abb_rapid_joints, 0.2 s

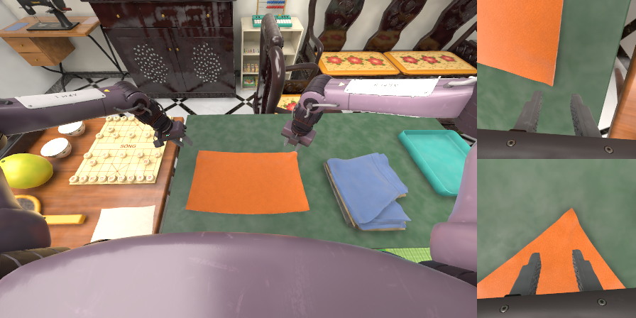R joints 104 35 -123 92 -62 2 -3, 544 -208 866, 13 -5 -99, -50 -86 -3, 40. L joints 99 52 -122 88 -49 18 -48, 549 252 852, 11 -32 -94, -3 94 -33, 36. Torso joints 715. Base. Head 2 58. Camera 126 3 1411, 53 2 -85, 4 -100 0
T_ROB_R: MoveAbsJ [104.1,35.2,-123.4,92.3,-62.3,2.4,-3.3], vmax, fine, tool0;
T_ROB_R: g_MoveTo 39.5;
T_ROB_L: MoveAbsJ [99.5,51.6,-122.1,87.7,-48.5,17.7,-47.9], vmax, fine, tool0;
T_ROB_L: g_MoveTo 35.7;
Set_torso [714.6];
Set_base [0.0,0.0,0.0];
Set_head [2.1,57.5];

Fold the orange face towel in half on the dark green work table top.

T_ROB_R: MoveAbsJ [104.1,35.1,-123.3,92.3,-62.3,2.4,-3.3], vmax, fine, tool0;
T_ROB_L: MoveAbsJ [98.5,47.6,-121.3,84.9,-48.5,18.9,-48.0], vmax, fine, tool0;
Set_base [-3.7,2.2,1.4];
Set_head [2.2,57.5];
